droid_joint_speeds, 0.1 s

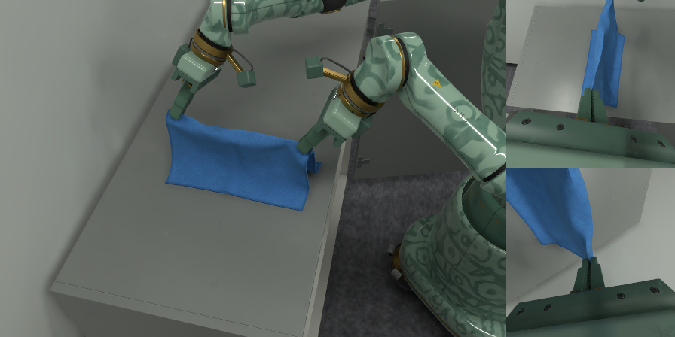R joints 81 35 -47 71 75 -98 -75, 723 -328 995, 57 -7 -82, 67 62 41, 3. L joints 84 -5 -64 80 77 -102 51, 575 -135 993, 45 -34 -82, -76 -63 -16, 3. Torso joints 265. Camera 914 337 1613, -29 -58 -76, -86 50 -6

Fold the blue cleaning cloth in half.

[0.26, -0.39, 0.02, -0.61, -0.36, 0.52, -0.25, 0.97, 0.16, 0.15, 0.14, -0.29, -0.23, 0.33, -0.67, 0.97, 0.000]
